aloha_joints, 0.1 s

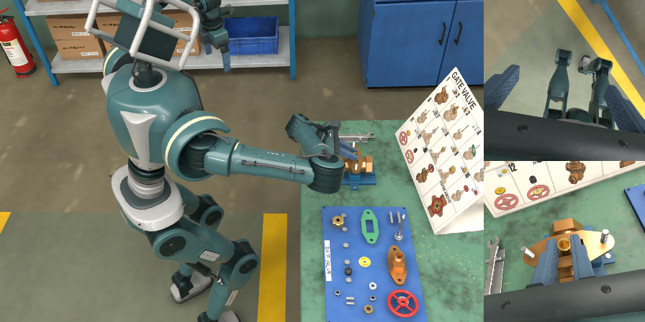R joints 82 48 -107 116 -156 93 115, 515 -286 84, 66 -49 -58, -60 -80 0, 17. L joints 110 48 -78 126 -63 103 -98, 314 161 287, 0 0 -100, 0 -100 0, 110. Torso joints 371. Base. Camera -250 -1054 1196, 31 62 -72, 84 -53 -9
[1.924, 0.836, -1.366, 2.194, -1.096, 1.797, -1.703, 1.00, 1.437, 0.839, -1.873, 2.023, -2.731, 1.626, 2.008, 0.16, 0.371, 0.000, 0.000, 0.000]

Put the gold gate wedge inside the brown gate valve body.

[1.924, 0.837, -1.366, 2.195, -1.096, 1.797, -1.703, 1.00, 1.436, 0.839, -1.872, 2.023, -2.732, 1.626, 2.007, 0.29, 0.371, 0.000, 0.000, 0.000]
